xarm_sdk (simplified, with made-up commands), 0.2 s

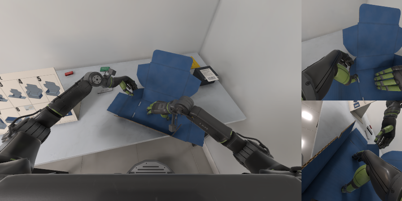R 404 -43 815, 15 -3 -99, 34 94 2, 96, tips 15 -12 122, 21 106 124, 4 106 125, -12 106 122, -28 105 102. L 525 99 896, -24 -62 -75, -96 27 8, 37, tips 15 -21 124, 20 -72 125, 4 -74 126, -13 -73 122, -27 -75 109. Base. Head 0 55. Camera 92 0 1418, 57 0 -82, 0 -100 0
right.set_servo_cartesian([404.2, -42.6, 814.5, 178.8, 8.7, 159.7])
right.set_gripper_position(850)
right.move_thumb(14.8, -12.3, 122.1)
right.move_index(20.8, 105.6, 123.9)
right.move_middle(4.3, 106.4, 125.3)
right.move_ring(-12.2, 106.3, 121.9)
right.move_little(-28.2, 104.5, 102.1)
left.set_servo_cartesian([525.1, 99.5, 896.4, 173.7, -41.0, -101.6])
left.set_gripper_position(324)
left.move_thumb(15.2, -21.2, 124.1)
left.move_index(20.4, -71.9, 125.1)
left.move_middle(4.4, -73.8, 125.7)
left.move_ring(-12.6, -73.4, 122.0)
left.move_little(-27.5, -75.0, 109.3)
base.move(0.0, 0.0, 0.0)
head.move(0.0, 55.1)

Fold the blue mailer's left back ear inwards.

right.set_servo_cartesian([401.8, -44.0, 803.3, 180.0, 7.9, 159.7])
right.set_gripper_position(781)
right.move_thumb(18.5, -8.2, 123.1)
right.move_middle(4.7, 106.4, 126.3)
right.move_ring(-12.1, 106.5, 121.9)
right.move_little(-28.2, 104.8, 102.3)
left.set_servo_cartesian([533.7, 116.4, 894.5, 173.6, -41.1, -101.4])
left.set_gripper_position(323)
left.move_thumb(15.3, -21.2, 124.1)
left.move_index(20.5, -71.8, 125.8)
left.move_middle(4.3, -73.2, 125.6)
left.move_ring(-12.6, -73.3, 122.0)
left.move_little(-27.6, -75.3, 109.4)
base.move(-0.1, -0.1, 0.0)
